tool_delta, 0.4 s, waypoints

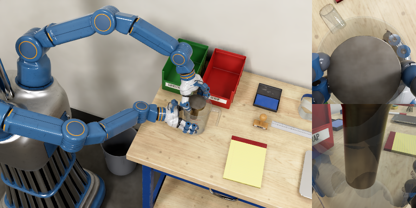R 181 1337 1013, 98 17 4, 4 0 -100, 101, tips 0 -62 118, 15 63 119, -15 61 119. L 190 1239 1020, 32 91 -28, -67 1 -74, 69, tips 0 47 116, 16 -45 118, -15 -43 118. Camera 1404, 2 78 63, 100 -2 0

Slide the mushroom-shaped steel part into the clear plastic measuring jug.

R500500499500500500485t500518503i499483503m500486502 L499500499500500500507t500504500i500496500m500494500
